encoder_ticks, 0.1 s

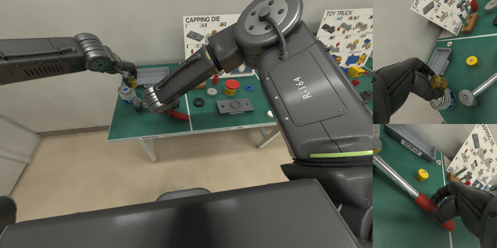R joints 111 0 -127 101 71 -71 129, 497 18 36, 0 0 -100, 92 -40 0, 19, tips 13 22 104, 20 53 105, 6 53 104, -9 36 47, -18 35 43. L joints 113 44 -117 102 72 -48 41, 592 162 141, 10 12 -99, -90 43 -4, 18, tips 12 -18 104, 13 -60 106, 6 -38 53, -8 -36 47, -18 -34 44. Torso joints 584. Base. Camera 123 -8 491, 54 -7 -84, -13 -99 0
3309,2053,605,3201,2856,1239,3520,19,13,22,104,20,53,105,6,53,104,-9,36,47,-18,35,43,3337,2543,715,3211,2867,1501,2514,18,12,-18,104,13,-60,106,6,-38,53,-8,-36,47,-18,-34,44,584,0,0,2048

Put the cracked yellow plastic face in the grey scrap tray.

3305,2052,602,3199,2854,1241,3521,4,15,40,98,19,44,102,5,47,102,-9,36,47,-17,34,43,3303,2509,725,3125,2874,1555,2479,3,14,-32,101,15,-45,102,6,-38,53,-8,-36,47,-18,-34,44,584,0,0,2048
